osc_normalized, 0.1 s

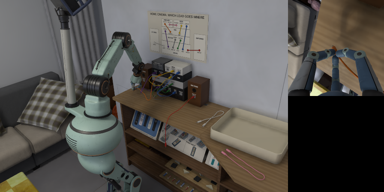R 514 291 52, 4 34 -94, -11 -93 -35, 3, tips 0 -11 144, 8 3 137, -8 3 137. Base. Camera -715 -1109 923, 61 65 -45, 70 -71 -7

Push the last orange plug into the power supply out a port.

[-0.007, 0.000, 0.006, 0.000, 0.000, -0.007, 1.00, 0.000, -0.009, 0.002, 0.000, 0.000, 0.000, 0.000, 0.000, 0.000, 0.000, 0.000, 0.000]
